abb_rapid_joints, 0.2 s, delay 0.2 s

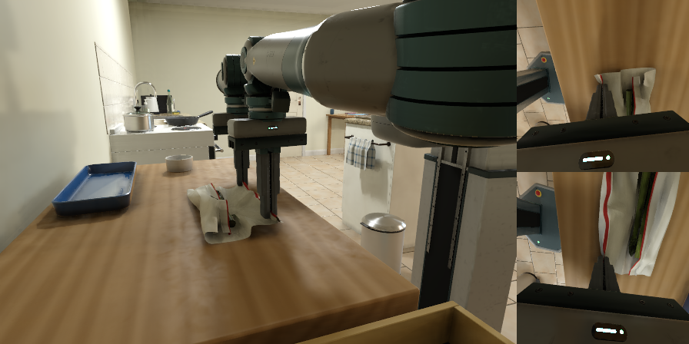R joints 85 16 -88 110 -94 93 -2, 504 10 31, 0 -1 -100, 99 10 0, 2. L joints 78 49 -79 129 85 -97 3, 468 221 31, 0 0 -100, 97 25 0, 2. Torso joints 680. Base. Camera 539 742 235, -10 -96 -24, -99 11 -2
T_ROB_R: MoveAbsJ [84.9,16.2,-87.6,110.1,-94.4,92.9,-2.1], vmax, fine, tool0;
T_ROB_R: g_MoveTo 1.9;
T_ROB_L: MoveAbsJ [77.8,49.1,-78.8,129.3,85.1,-96.7,3.4], vmax, fine, tool0;
T_ROB_L: g_MoveTo 1.9;
Set_torso [679.8];
Set_base [0.0,0.0,0.0];

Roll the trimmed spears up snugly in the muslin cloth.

T_ROB_R: MoveAbsJ [87.5,15.9,-85.7,106.2,-91.4,94.4,-10.2], vmax, fine, tool0;
T_ROB_R: g_MoveTo 2.9;
T_ROB_L: MoveAbsJ [80.9,49.2,-76.8,126.2,89.1,-98.7,-1.6], vmax, fine, tool0;
T_ROB_L: g_MoveTo 2.9;
Set_base [-0.1,0.0,0.0];
